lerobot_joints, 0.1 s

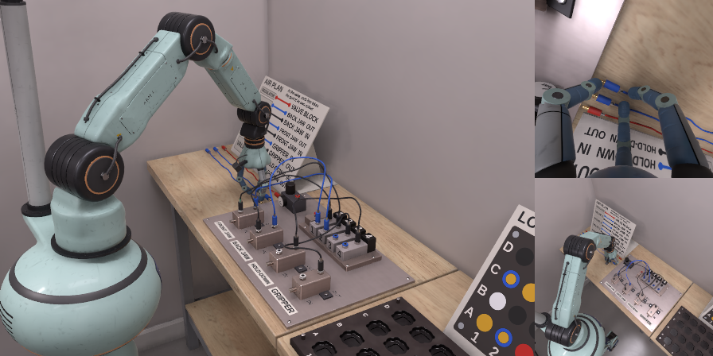R joints -16 45 93 1 37 -65, 522 162 21, 0 3 -100, 17 99 3, 34, tips 0 -43 147, 14 8 147, -13 8 147. Torso joints 318. Camera -279 -1015 755, 53 73 -44, 81 -59 -2
{"j1.pos": -16.1, "j2.pos": 45.4, "j3.pos": 92.8, "j4.pos": 1.0, "j5.pos": 37.1, "j6.pos": -65.2, "grip.pos": 24, "thumb_x.pos": 0.0, "thumb_y.pos": -43.2, "thumb_z.pos": 147.1, "index_x.pos": 13.5, "index_y.pos": 7.9, "index_z.pos": 146.5, "middle_x.pos": -13.3, "middle_y.pos": 8.0, "middle_z.pos": 146.9, "t1.pos": 318.3}

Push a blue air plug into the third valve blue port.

{"j1.pos": -16.3, "j2.pos": 45.7, "j3.pos": 92.6, "j4.pos": 1.0, "j5.pos": 36.9, "j6.pos": -65.1, "grip.pos": 24, "thumb_x.pos": 0.0, "thumb_y.pos": -43.3, "thumb_z.pos": 147.0, "index_x.pos": 13.5, "index_y.pos": 7.8, "index_z.pos": 146.6, "middle_x.pos": -13.3, "middle_y.pos": 7.9, "middle_z.pos": 146.9, "t1.pos": 318.3}
